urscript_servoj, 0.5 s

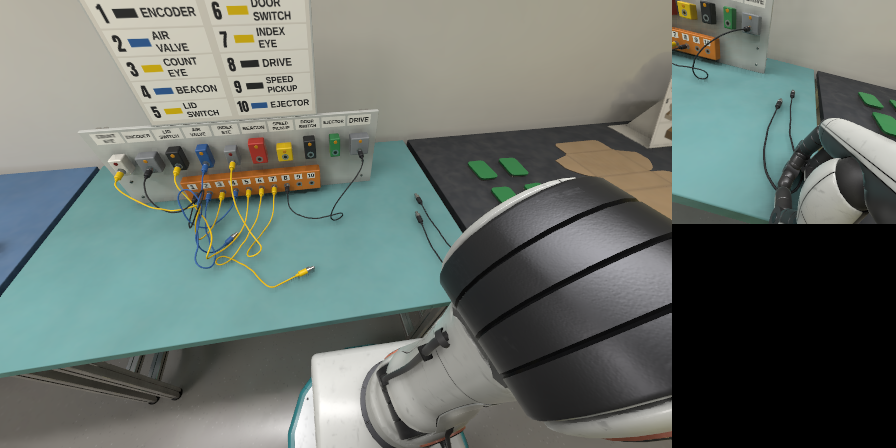R joints 80 -9 135 21 83 -113, 264 -232 848, 4 37 -93, 99 -11 0, 0, tips 25 57 155, 27 74 158, 10 64 89, -14 61 79, -31 59 72. Torso joints 346. Base. Head -8 49. Camera 17 145 1411, 65 -9 -75, -14 -99 0
servoj([1.3973, -0.1570, 2.3583, 0.3649, 1.4554, -1.9648])
rq_move(255)
set_thumb([0.025, 0.057, 0.155])
set_index([0.027, 0.074, 0.158])
set_middle([0.010, 0.064, 0.089])
set_ring([-0.014, 0.061, 0.079])
set_little([-0.031, 0.059, 0.072])
set_torso([0.346])
set_base([0.000, 0.000, 0.0000])
set_head([-0.1355, 0.8489])

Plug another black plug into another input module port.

servoj([1.3966, -0.1545, 2.3585, 0.3649, 1.4538, -1.9648])
set_thumb([0.025, 0.054, 0.154])
set_index([0.026, 0.078, 0.156])
set_middle([0.009, 0.062, 0.096])
set_ring([-0.015, 0.061, 0.083])
set_little([-0.030, 0.058, 0.074])
set_head([-0.1330, 0.8487])
